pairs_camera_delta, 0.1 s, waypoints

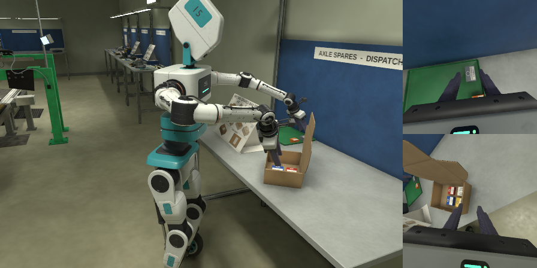R 320 101 1243, 36 66 66, -24 75 -62, 44. L 664 -24 1931, 50 72 47, 36 32 -88, 55. Base. Camera 700, 0 -94 -34

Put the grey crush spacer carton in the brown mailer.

R: position x=+0 y=+0 z=+0 rotation rx=-0.3 ry=+0.1 rz=-0.1 grip=+1 | L: position x=+5 y=+23 z=+11 rotation rx=+0.0 ry=+0.0 rz=-0.1 grip=-3 | base forward=+0 left=+0 turn_left=+0.0
